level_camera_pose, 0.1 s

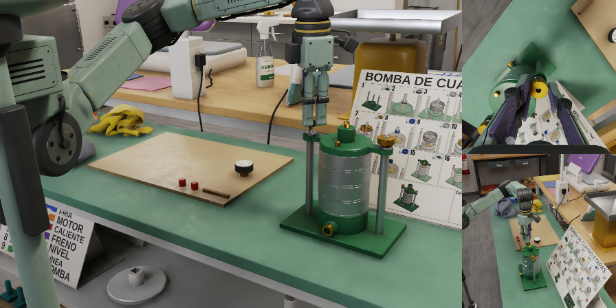R 141 268 901, 0 100 0, -17 0 98, 27. Base. Camera 495, -1 36 93, 100 4 0
R535567475500600500483500598027 B500500500

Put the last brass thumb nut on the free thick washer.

R535567475500600500483500598019
